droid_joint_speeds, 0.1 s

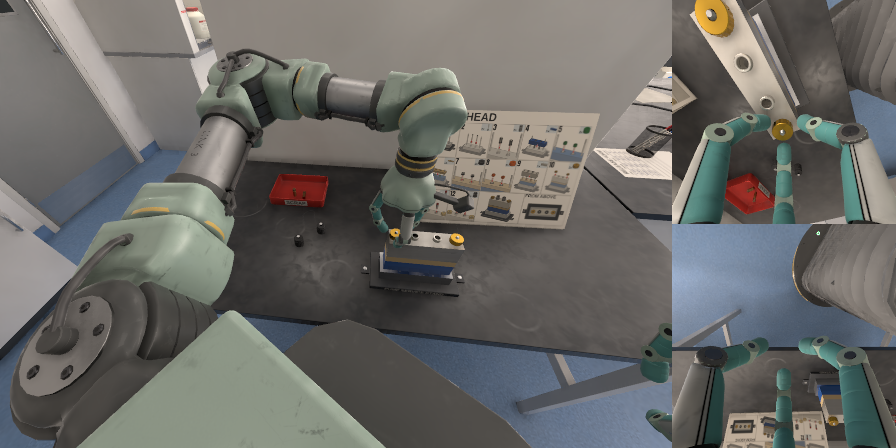R joints 94 45 -60 134 -121 145 126, 326 -204 1032, 0 0 -100, 0 100 0, 41, tips 0 -29 146, 24 14 146, -24 14 146. L joints 105 38 -93 116 -112 110 -103, 426 149 968, 0 0 -100, -83 -56 0, 35, tips 0 26 147, 22 -13 146, -22 -13 147. Torso joints 296. Base. Head 37 46. Camera 90 48 1332, 56 42 -72, 60 -80 0

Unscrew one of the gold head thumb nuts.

[0.00, 0.00, 0.00, 0.00, 0.00, 0.00, 0.00, 0.71, 0.000, 0.000, 0.000, 0.000, 0.000, 0.000, 0.000, 0.000, 0.000, -0.04, -0.01, 0.00, -0.04, -0.03, 0.00, 0.14, 0.79, 0.000, -0.049, 0.002, -0.039, 0.015, -0.002, 0.037, 0.021, 0.000, 0.000, 0.000, 0.000, 0.00, 0.00, 0.00]
